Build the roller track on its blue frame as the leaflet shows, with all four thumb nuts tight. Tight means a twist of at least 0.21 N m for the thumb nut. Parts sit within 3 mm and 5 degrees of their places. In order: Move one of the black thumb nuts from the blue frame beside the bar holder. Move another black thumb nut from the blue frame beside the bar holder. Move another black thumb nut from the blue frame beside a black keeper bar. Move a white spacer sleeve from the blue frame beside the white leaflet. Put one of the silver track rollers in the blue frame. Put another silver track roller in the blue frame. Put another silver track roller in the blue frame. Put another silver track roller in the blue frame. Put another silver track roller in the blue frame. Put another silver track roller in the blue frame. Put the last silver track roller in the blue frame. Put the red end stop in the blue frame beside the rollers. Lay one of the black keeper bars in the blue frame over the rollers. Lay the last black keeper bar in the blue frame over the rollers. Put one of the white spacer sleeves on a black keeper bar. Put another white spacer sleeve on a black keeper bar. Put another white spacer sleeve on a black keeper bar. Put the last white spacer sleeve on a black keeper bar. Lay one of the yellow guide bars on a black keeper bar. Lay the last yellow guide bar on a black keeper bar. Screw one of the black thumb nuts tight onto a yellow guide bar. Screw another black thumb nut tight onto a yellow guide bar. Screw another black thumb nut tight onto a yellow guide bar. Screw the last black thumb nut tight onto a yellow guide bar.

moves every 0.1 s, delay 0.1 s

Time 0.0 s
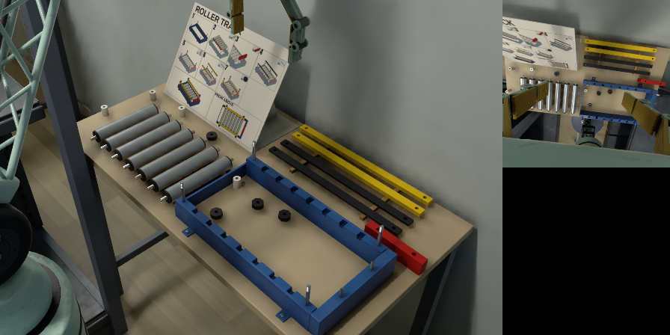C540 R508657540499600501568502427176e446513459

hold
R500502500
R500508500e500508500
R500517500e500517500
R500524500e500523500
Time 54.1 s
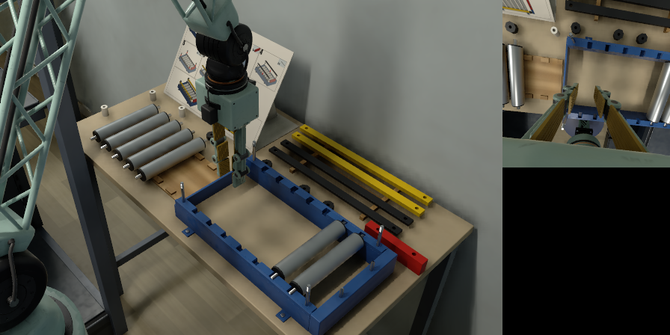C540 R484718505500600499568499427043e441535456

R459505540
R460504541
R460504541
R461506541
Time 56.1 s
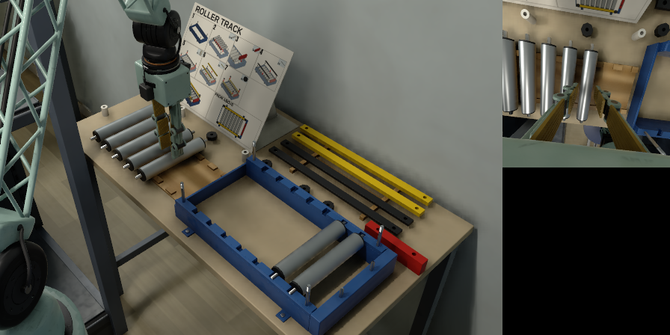C540 R447732543499600501568502427043e427547484

R500516500
R501512500
hold
R500501500
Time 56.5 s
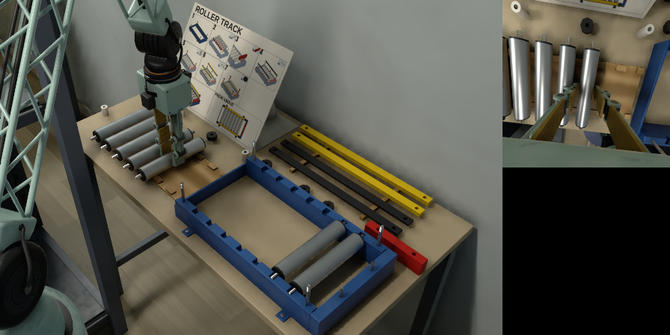C540 R448737543498600501568502427043e428550487

hold
R500500500500500500487
hold
hold
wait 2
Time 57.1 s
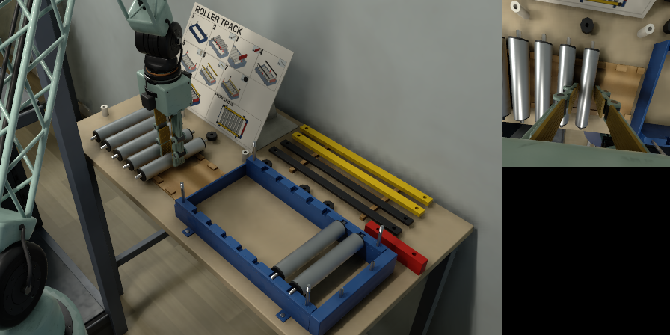C540 R448737543498600501568502427043e428550487

hold
hold
hold
hold
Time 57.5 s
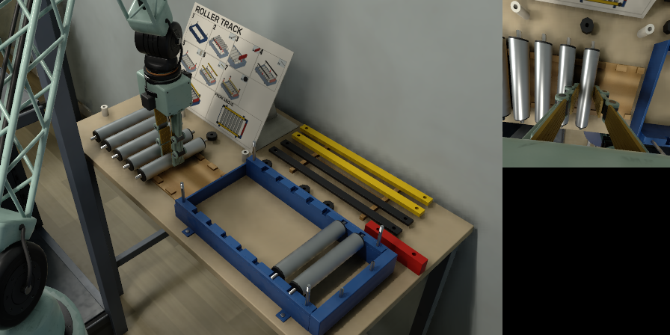C540 R448737543499600501568502427037e428550487

R500500500500500500490
hold
hold
R500493500
R499483500
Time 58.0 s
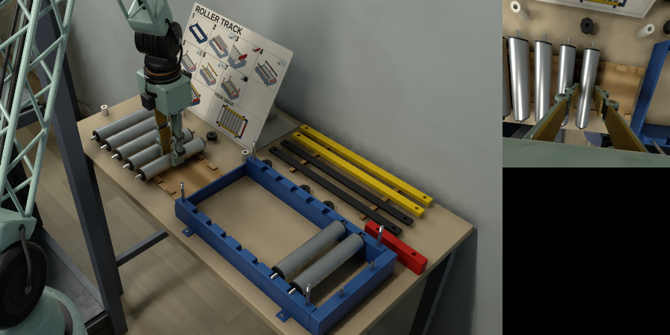C540 R448736543499600501568502427037e428549487

R500469499
R502458497
R508451491
R515450485
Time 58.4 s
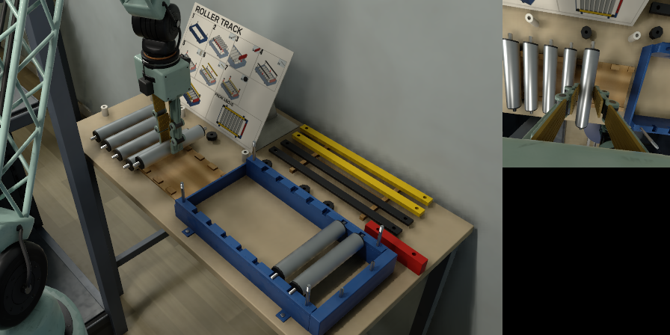C540 R448723542499600501568502427037e425543479

R523457477
R529466470
R536479464
R539488462
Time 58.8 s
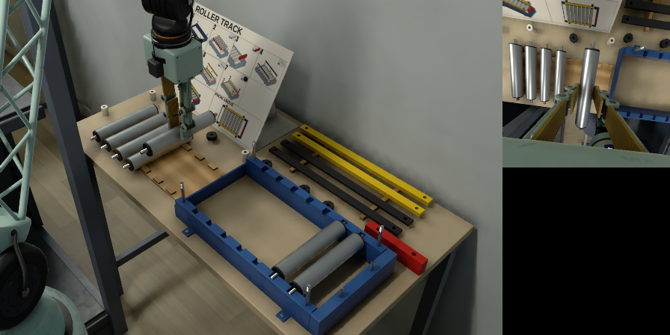C540 R460706529498600502568503427037e427532459

R541496460
R540500459
R540504460
R539505460
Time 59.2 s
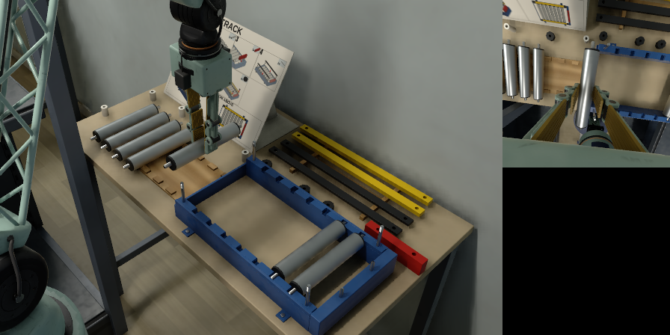C540 R476706513497600503568504427037e434531449

R538505458
R538504457
R539503458
R541503460
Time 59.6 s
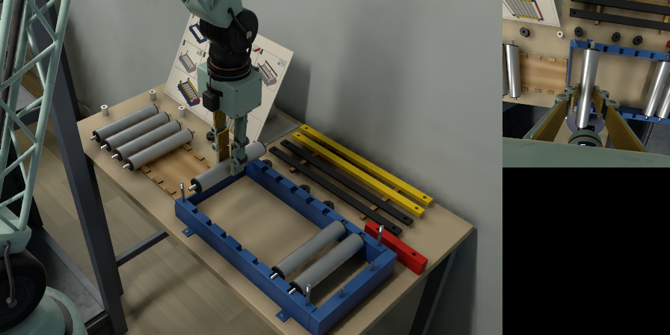C540 R492708496497600503568504427037e442530442

R541504459
R541505459
R541508459
R540510460
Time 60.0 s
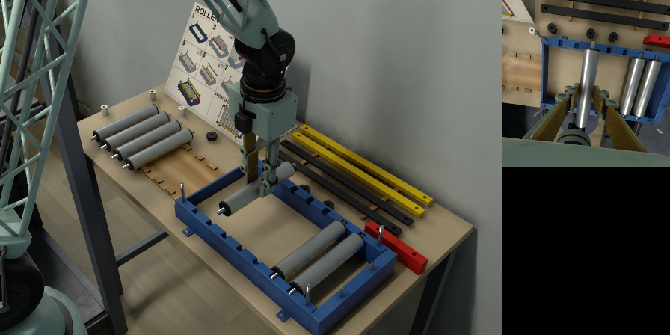C540 R509710479497600503568504427037e452532435

R536514463
R532518467
R524523476
R515524486
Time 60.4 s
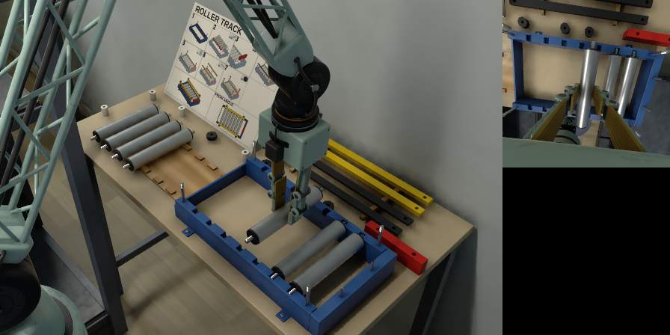C540 R522717465497600503568504427037e464536431

R506520494
R502513498
R501506500
hold
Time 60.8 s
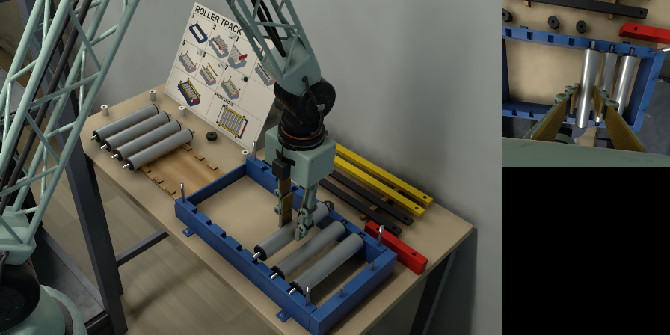C540 R524724464498600501568502427037e468539433

hold
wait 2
R500503501
R500507502
R501511502
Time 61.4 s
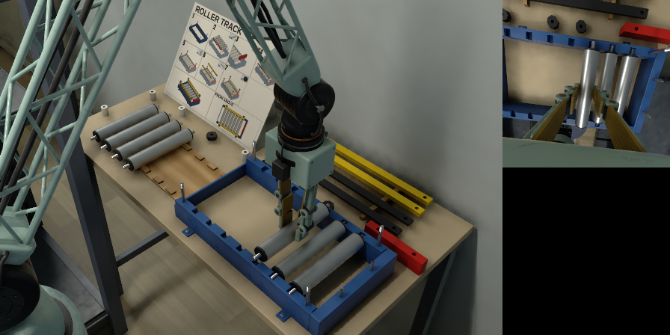C540 R524725464499600501568502427037e469539434

R501511501
R501509501
R500506501
hold
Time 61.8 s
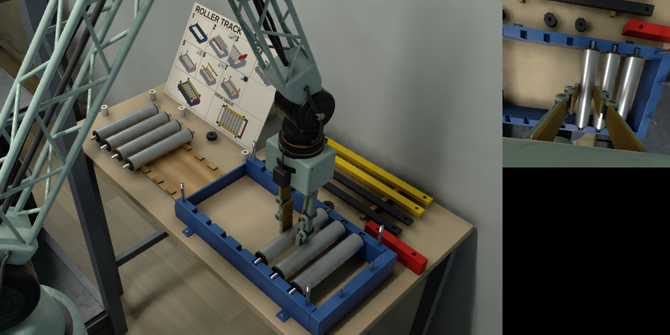C540 R524729465498600501568502427037e473542436

hold
hold
hold
R500501500500500500514
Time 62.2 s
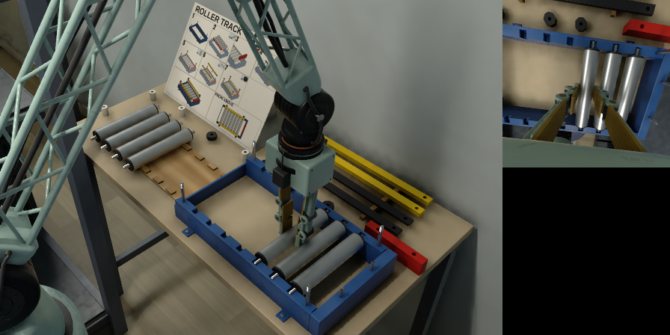C540 R524730465498600501568502427037e473542436

R499501500500500500504
hold
hold
hold
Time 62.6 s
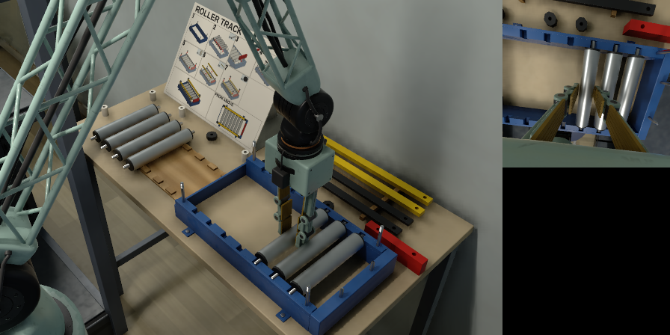C540 R524730465499600501568502427041e473542436

hold
R500493500
R500485500
R498477502500500500505
R495476505
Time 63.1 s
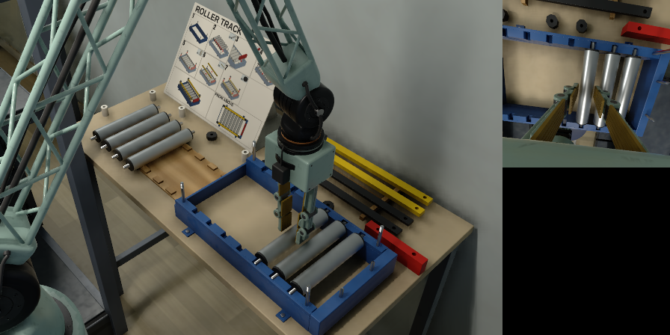C540 R524726465499600501568502427041e471541435

R486479515
R476484526500500500497
R467490534
R463494538
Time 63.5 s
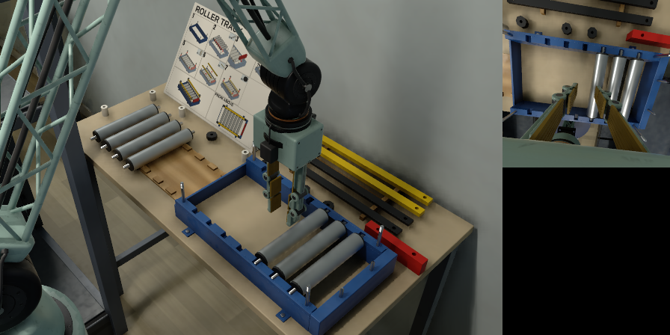C540 R516718473500600501568501427046e462536435

R460498541
R458500542
R459502542
R460503541
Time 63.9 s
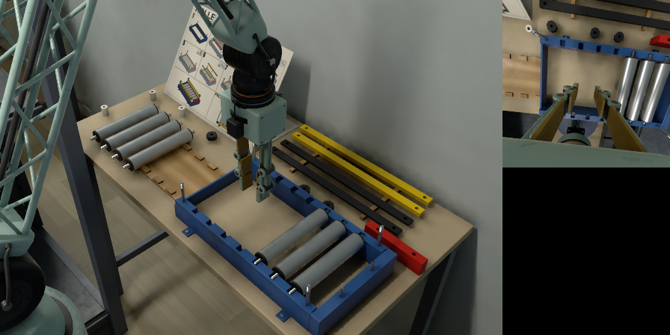C540 R498717492501600500568499427043e449534446

R460504542
R459504542
R459504541
R459504541
